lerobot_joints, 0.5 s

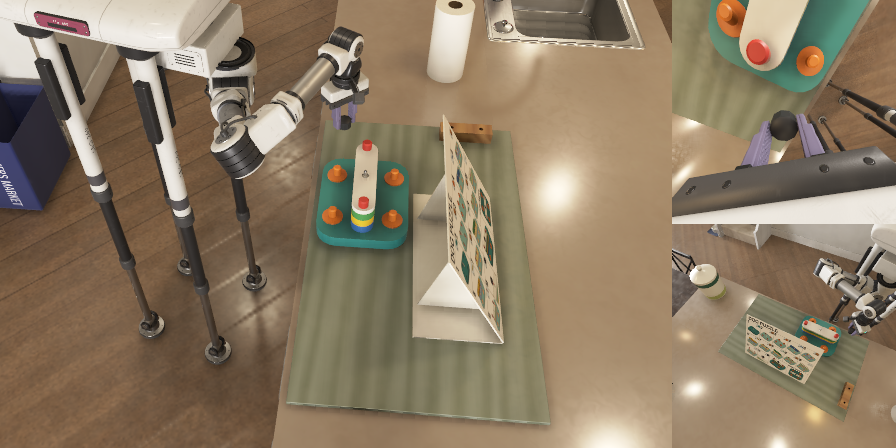R joints 67 103 -62 135 -60 99 -69, 530 25 147, 0 1 -100, -61 -80 0, 35. Torso joints 635. Base. Camera 907 -1192 1226, -20 62 -76, 95 32 1
{"j1.pos": 66.9, "j2.pos": 103.2, "j3.pos": -61.7, "j4.pos": 135.2, "j5.pos": -60.1, "j6.pos": 99.0, "j7.pos": -68.5, "grip.pos": 32, "t1.pos": 635.1, "forward.pos": 0.0, "left.pos": 0.0, "turn_left.pos": 0.0}

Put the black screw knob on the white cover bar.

{"j1.pos": 72.2, "j2.pos": 105.3, "j3.pos": -60.5, "j4.pos": 127.1, "j5.pos": -59.1, "j6.pos": 102.5, "j7.pos": -99.9, "grip.pos": 27, "t1.pos": 637.7, "forward.pos": 0.1, "left.pos": -0.1, "turn_left.pos": 0.0}
